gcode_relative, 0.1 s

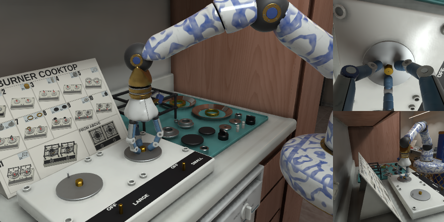R 513 365 67, 0 0 -100, -93 37 0, 26, tips 0 -21 147, 18 10 146, -19 10 146. Base. Camera -47 903 472, 61 -70 -36, -76 -65 -2

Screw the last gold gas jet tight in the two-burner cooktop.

G91 G1 X0.0 Y0.0 Z0.0 A0.0 B0.0 C10.6 S23.4
M100 (thumb) 0.0 3.0 -0.1
M100 (index) -0.4 -1.3 1.1
M100 (middle) 2.7 -0.4 0.7
